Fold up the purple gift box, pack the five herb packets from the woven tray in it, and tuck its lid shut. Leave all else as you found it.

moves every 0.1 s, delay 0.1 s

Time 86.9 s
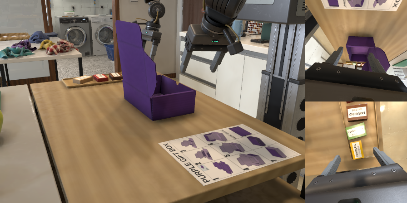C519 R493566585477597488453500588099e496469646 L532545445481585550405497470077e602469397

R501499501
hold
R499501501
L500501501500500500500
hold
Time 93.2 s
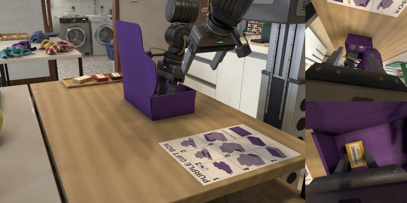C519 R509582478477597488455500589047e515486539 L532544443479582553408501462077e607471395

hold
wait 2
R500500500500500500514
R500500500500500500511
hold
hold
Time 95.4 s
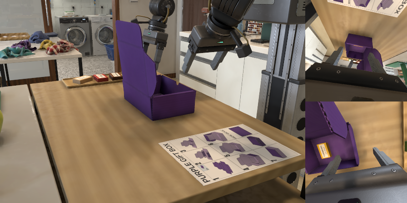C519 R495560521477597488455500589099e491465579 L532544443479582553408501462077e607471395

R479502552500499500500
R481503550
R482505550500499500500
R483506551500498500500
R484508551
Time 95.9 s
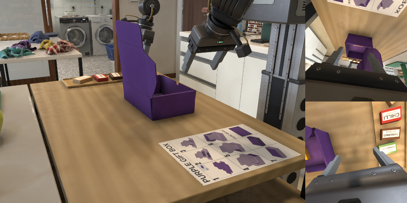C519 R484561549477597488453500588099e487466610 L532544443479582553408501462077e607471395

R484509551501499500500
R484508551500498500500
R485506548500498500500
R491504531
hold
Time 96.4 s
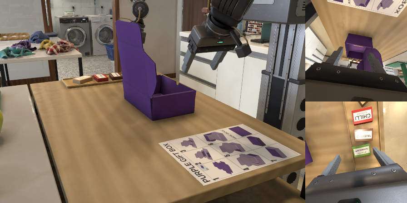C519 R475565577478597487450500587099e494470640 L532544443479582553408501462077e607471395

hold
hold
hold
hold
R500499502
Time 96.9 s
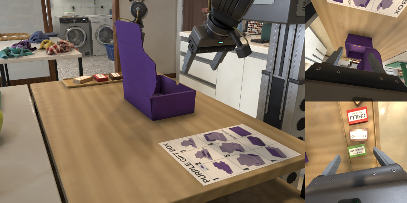C519 R474565579478597487450500587099e494471642 L532545443479582553408501462077e607471395

hold
hold
hold
R501513501500500500497
R502527502500501500500
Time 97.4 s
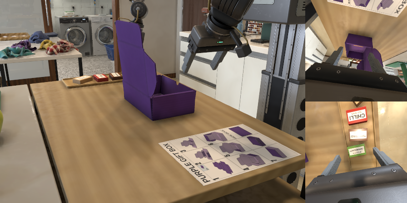C519 R474565579477597487450500587099e495471643 L532544443479582553408501462077e607471395

R503533501500501500507e497517494
R502532499
R500527498
R499520498
R499511499
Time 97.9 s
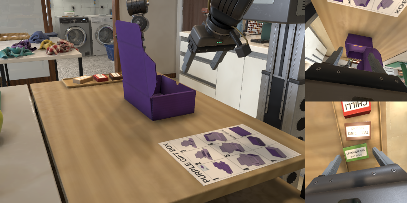C519 R475581579478597488451500587096e493480640 L532544443479582553408501462077e607471395

hold
hold
R501500500500500500474
hold
hold
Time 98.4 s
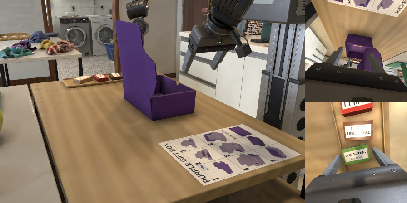C519 R475584579477597488451500587096e493482639 L532544443479582553408501462077e607471395

hold
hold
hold
hold
hold
R502486501
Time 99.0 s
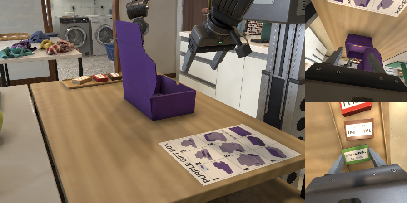C519 R475584579477597487451500587073e493482639 L532544443479582553408501462077e607471395

R504470499
R507464485500501500500
R510467470e489478472
R510474458501501500500e486481456
R509481451501502499500e487487449
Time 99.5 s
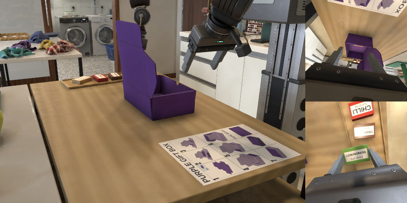C519 R478569571477596487452500588073e490472630 L532544443479582553408501462077e607471395

R510485449500502499500e490490447
R512488450e494490447
R515490452500501501500 Le501500499
R518491451
R520496450
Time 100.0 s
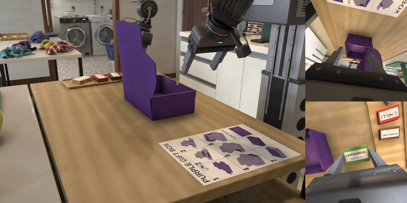C519 R485562543477597489454499589073e487467600 L532544443479582553408501462077e607470395

R522500450
R522501450
R522501451499500500500
R522502451
R519505454
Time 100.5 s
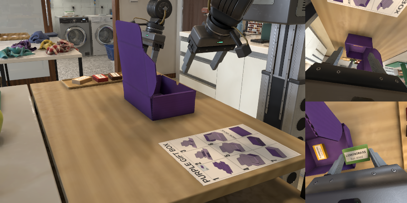C519 R495562518477597489455500589073e491469577 L532544443479582553408501462077e607470395

R512517460
R504530469e514521470 Le500501500
R496538482
R491539493
R493534499
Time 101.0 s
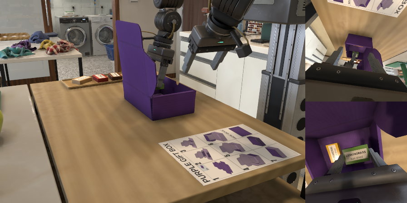C519 R500573499477597489455499589073e499478558 L532544443479582553408501462077e607471395

R497526501
R499514501
hold
R500502501
hold
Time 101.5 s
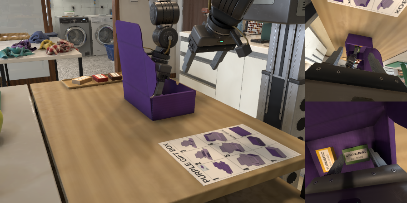C519 R499584499477597488454500589073e500486558 L532544443479582553408501462077e607471395

R499500500
hold
hold
hold
R500500501500500500514
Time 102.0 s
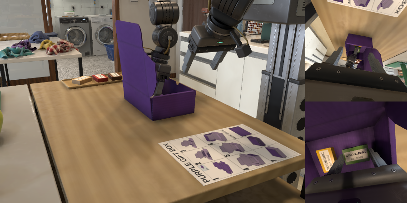C519 R498584498477597488454500589073e500486557 L532544443479582553408501462077e607471395

R500500501500500500511
hold
hold
R501499500
R503483501
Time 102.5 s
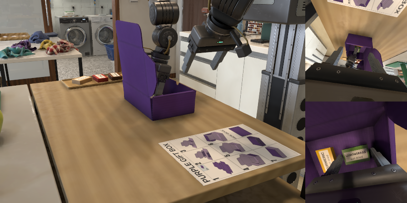C519 R498584499477597488454500589084e500486558 L532544443479582553408501462077e607471395

R507463502
R511453503
R514454507501501500515
R505466520
R491481534
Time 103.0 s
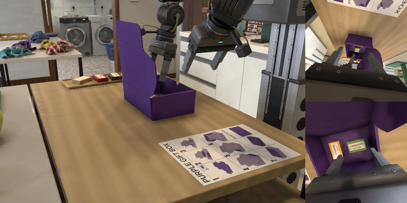C519 R503563503477597489455500589098e497472561 L532544443479582553408501462077e607471395

R482491544e482487542
R479497548
R479498546
R479498545
R478499544
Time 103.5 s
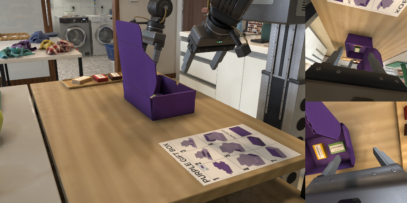C519 R493560525477597489455500589099e490468581 L532544443479582553408501462077e607471395

R475501544500501500500
R472503544500502500500
R470504542500503499500e499499546
R470505541500503500500
R470505539500503500500
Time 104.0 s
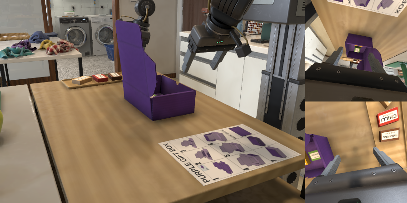C519 R477562551477597489458500591099e487468612 L532544443479582553408501462077e607471395

R471506539500504500500
R471505539500504500500
R471505540500503500500
R471505539500503500500
R480504527
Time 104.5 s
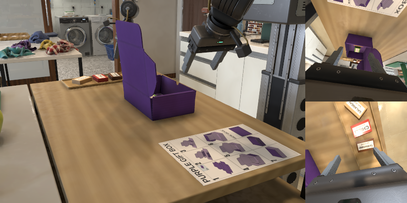C519 R463565570477597491464500593099e490471629 L532544443479582553408501462077e607471395

R492501511500501501500
hold
hold
hold
R500500500
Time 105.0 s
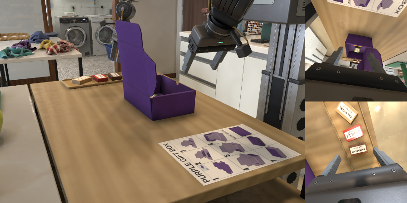C519 R459565575476597491465500594099e491472634 L532544443479582553408501462077e607471395

R500505501500500500496e499499497
R500518501
R500528500500499500500
R499533500500498500500
R499531500
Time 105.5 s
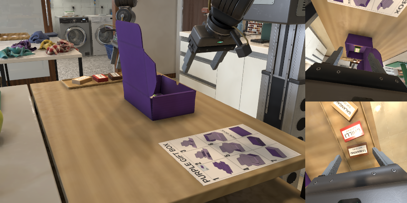C519 R459574575476597491464500593095e491475633 L532544443479582553408501462077e607471395

R499526500
R499517500
R500508500
hold
hold
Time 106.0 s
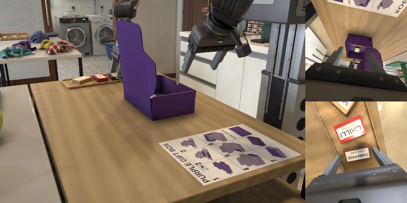C519 R458584575476597491463500593095e491482630 L532544443479582553408501462077e607471395

R501500500500500500474
hold
hold
hold
hold
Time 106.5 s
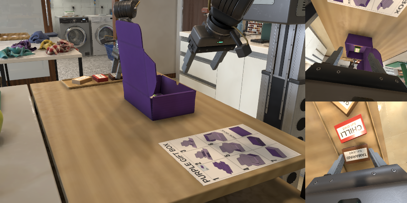C519 R458584575476597490463500593073e491482631 L532544443479582553408501462077e607471395

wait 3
R502485502
R506470501
R514466490500499500500
R522470477500498500500e496480487
R528475466501497499500e493482474 Le500498500
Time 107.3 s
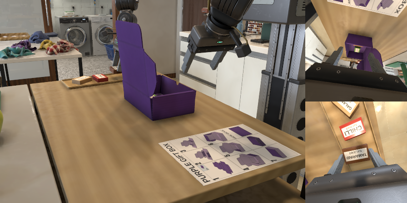C519 R461574574476597490463500593073e491477633 L532544443479582553408501462077e607471395

R532480459501496499500e492488465
R531484457500496500500e493490461
R529487458500497500500
R528488457500498500500
R527491456500498500500
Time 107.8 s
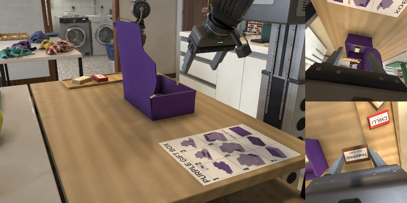C519 R477563553476597489457500590073e487469614 L532544443479582553408501462077e607470395

R526494454500498499500
R525498453e504499449
R523500454e507498450
R522501455
R522501455
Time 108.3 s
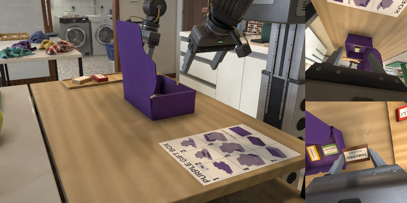C519 R491561528478597489455500589073e489468587 L532544443479582553408501462077e607470395

R523501454
R523500452
R523498451
R523498451
R522500452
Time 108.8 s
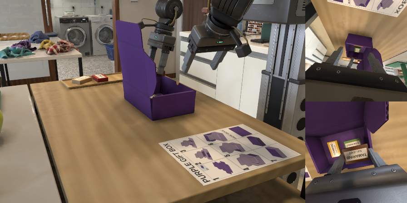C519 R504561502478597489455500589073e498470561 L532544443479582553408501462077e607470395

R517509456
R511520461
R498531474e519521478
R488536487499499501500e510524490
R489533495e505521497
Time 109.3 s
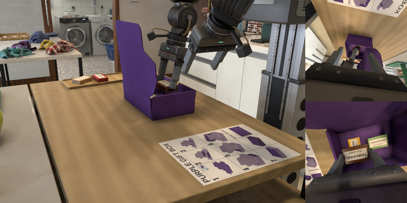C519 R511569480478597490455499589073e512477541 L532544443479582553408501462077e607470395

R494525500
R498514502
hold
hold
hold
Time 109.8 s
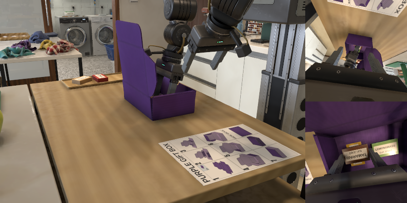C519 R508580478477597488454500589073e514484540 L532544443479582553408501462077e607470395

R499501501500500500514
R499501501500500500511
hold
hold
R501496500
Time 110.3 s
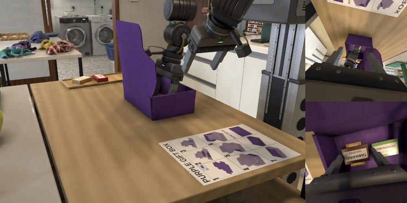C519 R508580479477597488454500589084e514485540 L532544443479582553408501462077e607470395

R505479500
R509461502500501500515
R512456511
R510462521
R497478532
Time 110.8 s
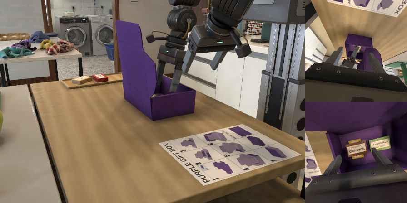C519 R512564482477597488455500589099e509473544 L532544443479582553408501462077e607470395

R483493540
R476498544e474491539
R476498546e477482540
R479497547e480483540
R480497547
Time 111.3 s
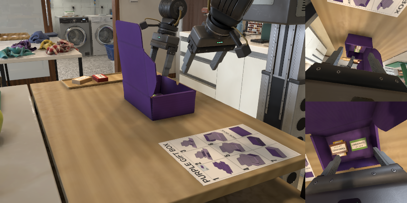C519 R502560504477597488455500589099e496465564 L531544443479582553408501462077e607470395

R480499547
R478501547
R476503545
R473503543
R471503541501499500500
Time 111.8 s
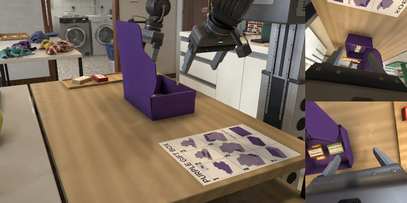C519 R491560527477597488455500589099e489465585 L532544443479582553408501462077e607470395

R468503539
R465504535500498500500
R460505533
R458506531500499500500
R458506531500498500500
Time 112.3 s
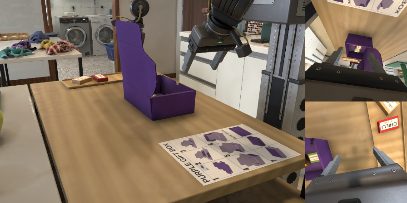C519 R470562549477597488453500588099e487468613 L532544443479582553408501462077e607470395

R459506531
R459505533500499500500
R459505533500498500500
R461504530
R476502518500499501500
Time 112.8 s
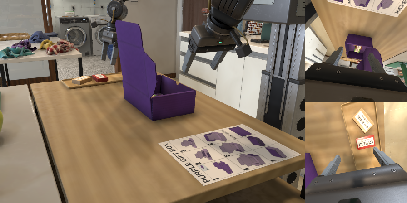C519 R450565565479597488450500587099e488470623 L532544443479582553408501462077e607470395

hold
R500500500
R501499499
hold
hold
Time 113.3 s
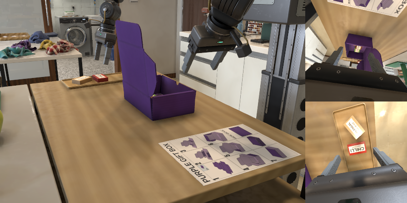C519 R444566569478597487449500586099e489471624 L532544443479582553408501462077e607470395

hold
R500500499
hold
hold
hold
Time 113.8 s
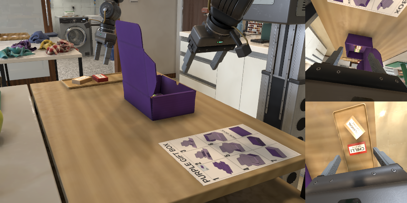C519 R444566569478597487449500586099e489471624 L532544443479582553408501462077e607470395

hold
R499513499500501500496e499504496
R497525498
R496531498
R495529498
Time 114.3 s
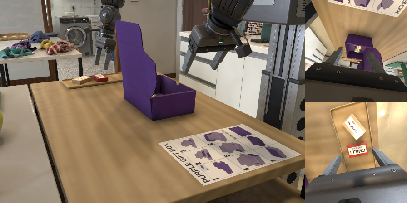C519 R443573568478597488450500587095e488474622 L532544443479582553408501462077e607471395

R497525498
R498519499
R500510500
R501503500
R500500500
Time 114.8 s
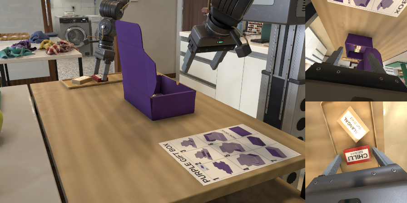C519 R442583568478597488450500587095e488482618 L532544443479582553408501462077e607470395

R500500500499501500474
hold
R500500500500500500500
hold
hold
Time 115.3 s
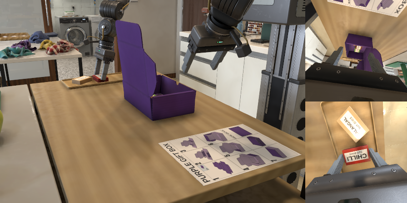C519 R442584568478597487450500587074e488482618 L532544443479582553408501462077e607470395

hold
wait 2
R501485502
R505471501
R517467495
R529470489500501500500
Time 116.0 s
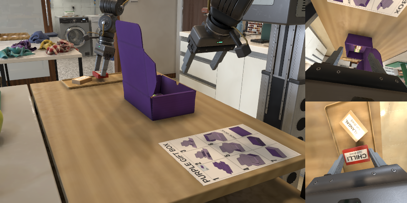C519 R443577568478597487450500587073e488478621 L532544443479582553408501462077e607470395

R537477482
R542483476500502499500e499486492
R543487473e498486484
R542487473501501500500e497491478
R542488472501502500500e497493473
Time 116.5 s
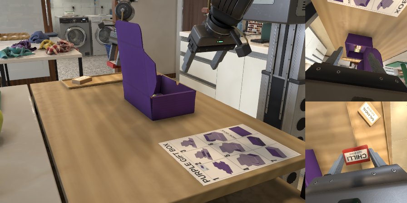C519 R462565557477596487452500588073e488469619 L532544443479582553408501462077e607470395

R541488469e498491468 Le500502501
R539491467500501499500e499494464
R536493464e501494457
R531498459
R527502455
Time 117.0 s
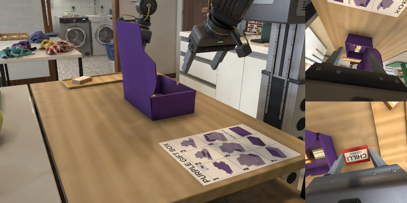C519 R486560538477597488455500589073e488466596 L532544443479582553408501462077e607471395

R524501452
R524501452
R523501453
R522504454
R516512458
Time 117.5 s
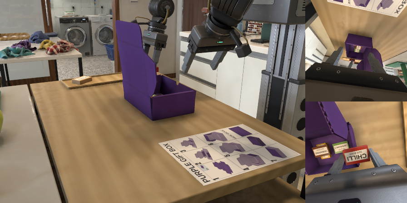C519 R497561515477597489455500589073e493468573 L532544443479582553408501462077e607471395

R507522463e516517465
R496530475e511520478
R489534488
R490531497
R495523500
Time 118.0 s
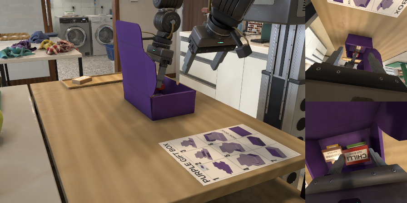C519 R500573498478597489455500589073e500477557 L532545443479582553408501462077e607471395

R498512501
R499504501
hold
hold
R500501501500500500514
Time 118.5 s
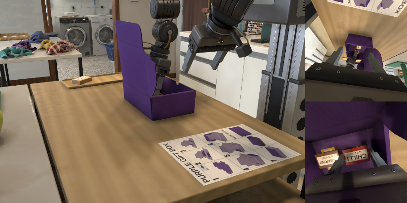C519 R498579498477597488454500589073e500482557 L532544443479582553408501462077e607471395

R500501501500500500511
hold
hold
R500496501
R505479502
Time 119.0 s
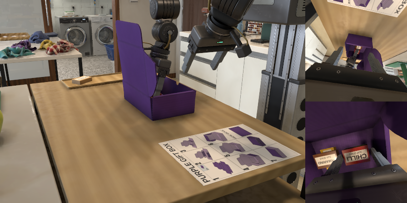C519 R498580498477597488455500589084e500482557 L532544443479582553408501462077e607471395

R510461504500500500515
R512457511
R510462520
R498477532
R485490542e484488537
